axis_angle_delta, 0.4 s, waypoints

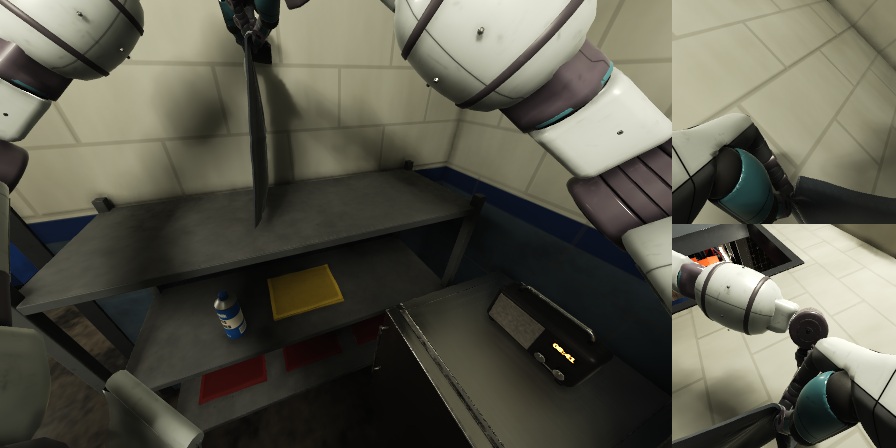R 533 395 1631, 53 59 -61, -17 78 60, 0, tips 21 53 153, 24 74 155, 9 56 79. L 695 552 1639, 55 19 -81, -83 3 -56, 0, tips 15 -47 153, 25 -64 155, 9 -56 78. Head 25 33. Camera 116 39 1563, 76 35 -54, 42 -91 0

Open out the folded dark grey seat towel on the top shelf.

right position: 4.9 -4.9 -4.8; rotation: -0.99 -0.06 0.12 1.6; gripper: 0.0; thumb: 0.4 2.7 -1.2; index: 0.5 -2.9 -1.2; middle: 0.0 0.0 0.0
left position: 4.9 -5.0 -5.0; rotation: 0.54 0.84 0.03 0.8; thumb: 0.8 -1.5 -0.4; index: 0.3 1.5 -0.6; middle: 0.0 0.0 0.0
